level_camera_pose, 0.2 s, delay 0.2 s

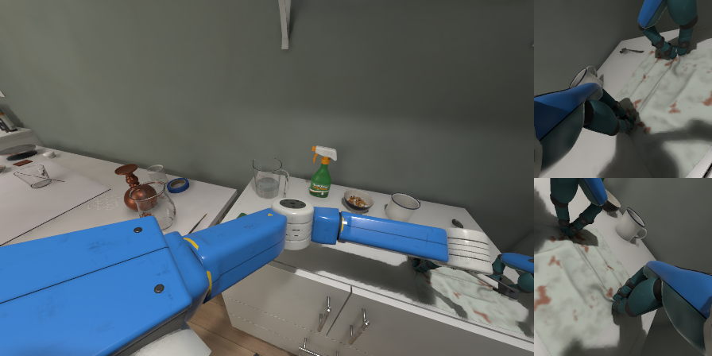R 604 497 227, 0 100 0, -2 0 100, 0, tips 15 36 125, 21 50 125, 5 48 126. L 439 497 275, 1 100 0, -57 0 -82, 0, tips 14 -41 125, 22 -47 124, 3 -49 125. Base. Head 33 35. Camera 612, 0 57 82, 100 0 0
R651624307500600500498500600000t500500500i500500500m500500500 L610624319501600500443500418000t500500500i500500500m500500500 B500500500 E500500

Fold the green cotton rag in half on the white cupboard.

R652619307500600500498500600000t502517494i499489495m500494497 L610619320500600499443500418000t503485495i498508497m501505498
